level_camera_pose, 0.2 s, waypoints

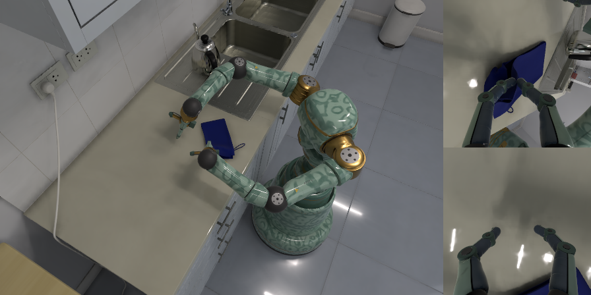R -171 985 720, -37 93 5, 23 4 97, 39, tips 0 -25 97, 0 25 97. L -48 967 635, 0 69 72, -1 -72 69, 0, tips 0 4 98, 0 -6 98. Camera 1869, 0 84 55, 100 0 0
R457746430463593505523504597039t500500500i500500500 L488742409500569572499428569000t500500500i500500500

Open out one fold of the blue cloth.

R457746430463593505523504597038 L489739409500569573499427569000t500494499i500508499
